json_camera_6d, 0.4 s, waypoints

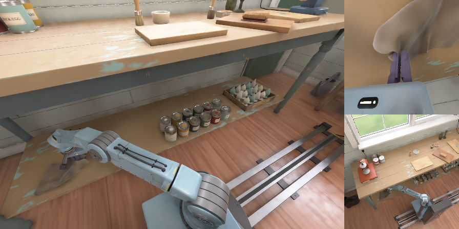R -574 265 770, -12 74 66, -90 19 -38, 3. Base. Camera 1016, 0 -71 -70
{"arm": {"position": [-0.574, 0.265, 0.770], "rotation": [0.409, 0.641, -0.650, -0.905, 0.192, -0.380], "gripper": 0.003}, "base": [0.000, 0.000, 0.000]}

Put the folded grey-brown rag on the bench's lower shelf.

{"arm": {"position": [-0.451, 0.236, 0.827], "rotation": [0.431, 0.632, -0.644, -0.859, 0.506, -0.078], "gripper": 0.000}, "base": [0.000, 0.000, 0.000]}
